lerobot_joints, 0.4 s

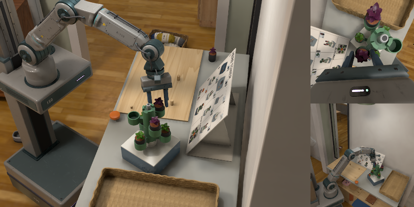R joints -7 38 4 74 -19 58 59, 705 57 246, 23 -19 -95, -65 -76 0, 50. Torso joints 505. Camera 1448 -886 1399, -45 56 -69, 80 60 -3
{"j1.pos": -7.1, "j2.pos": 37.6, "j3.pos": 4.0, "j4.pos": 74.1, "j5.pos": -18.7, "j6.pos": 58.1, "j7.pos": 59.0, "grip.pos": 45, "t1.pos": 505.0}

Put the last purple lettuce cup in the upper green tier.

{"j1.pos": -7.2, "j2.pos": 35.5, "j3.pos": 5.0, "j4.pos": 73.4, "j5.pos": -18.8, "j6.pos": 61.0, "j7.pos": 58.9, "grip.pos": 45, "t1.pos": 505.2}
